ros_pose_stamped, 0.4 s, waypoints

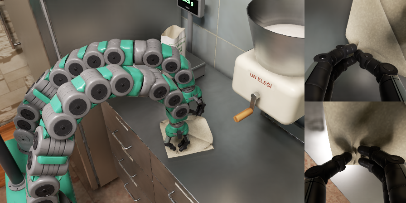R 608 -157 925, 0 0 -100, 98 -19 0, 9, tips 0 -14 145, 12 12 146, -12 12 146. L 754 -55 979, 24 -9 -97, -97 -1 -24, 0, tips 0 6 147, 12 -5 148, -12 -4 148. Camera 243 -952 1966, 24 71 -66, 92 -38 -6
right_pose: {position: {x: 0.6078, y: -0.1570, z: 0.9248}, orientation: {x: 0.770, y: 0.638, z: -0.001, w: 0.001}}
right_gripper: {position: 0.0089}
right_thumb: {thumb_x: 0.0000, thumb_y: -0.0138, thumb_z: 0.1452}
right_index: {index_x: 0.0115, index_y: 0.0121, index_z: 0.1465}
right_middle: {middle_x: -0.0115, middle_y: 0.0123, middle_z: 0.1464}
left_pose: {position: {x: 0.7538, y: -0.0548, z: 0.9791}, orientation: {x: -0.700, y: 0.702, z: -0.119, w: 0.055}}
left_gripper: {position: 0.0000}
left_thumb: {thumb_x: 0.0000, thumb_y: 0.0059, thumb_z: 0.1469}
left_index: {index_x: 0.0115, index_y: -0.0051, index_z: 0.1479}
left_middle: {middle_x: -0.0115, middle_y: -0.0038, middle_z: 0.1476}

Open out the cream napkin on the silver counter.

right_pose: {position: {x: 0.6077, y: -0.1570, z: 0.9247}, orientation: {x: 0.770, y: 0.638, z: -0.001, w: 0.001}}
right_gripper: {position: 0.0123}
right_thumb: {thumb_x: 0.0000, thumb_y: -0.0152, thumb_z: 0.1450}
right_index: {index_x: 0.0115, index_y: 0.0143, index_z: 0.1466}
right_middle: {middle_x: -0.0115, middle_y: 0.0140, middle_z: 0.1465}
left_pose: {position: {x: 0.7538, y: -0.0549, z: 0.9790}, orientation: {x: -0.700, y: 0.702, z: -0.119, w: 0.055}}
left_gripper: {position: 0.0006}
left_thumb: {thumb_x: 0.0000, thumb_y: -0.0044, thumb_z: 0.1424}
left_index: {index_x: 0.0115, index_y: 0.0033, index_z: 0.1443}
left_middle: {middle_x: -0.0115, middle_y: 0.0045, middle_z: 0.1439}
